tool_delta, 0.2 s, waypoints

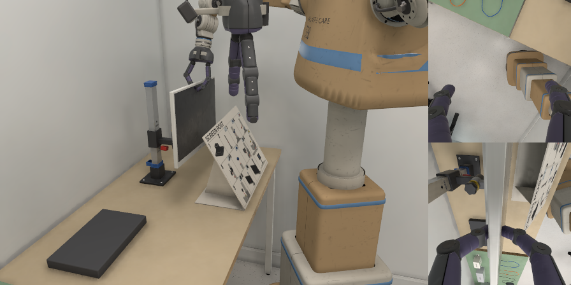R -72 288 1313, -18 95 -24, 94 10 -32, 7, tips 0 -16 145, 0 8 145. L 38 132 523, 0 100 0, -11 0 99, 126, tips 0 75 146, 0 -74 147. Base. Camera 1447, -1 36 93, 100 3 0

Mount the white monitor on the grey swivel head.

R500496498501499500493t500527485i500462471 L500500500500500500500 B500500500
